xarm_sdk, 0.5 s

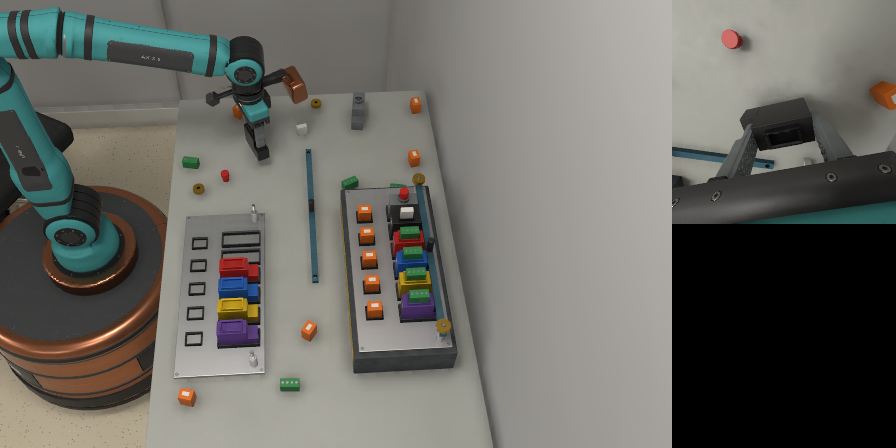R 565 -32 80, 1 0 -100, -30 96 0, 59. Camera 549 -1245 1338, 10 58 -81, 98 -17 0
arm.set_servo_cartesian([565.2, -31.9, 80.0, 179.9, 0.4, -162.8])
arm.set_gripper_position(457)

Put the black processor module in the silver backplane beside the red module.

arm.set_servo_cartesian([538.2, -139.1, 113.7, 180.3, 0.1, -139.9])
arm.set_gripper_position(382)
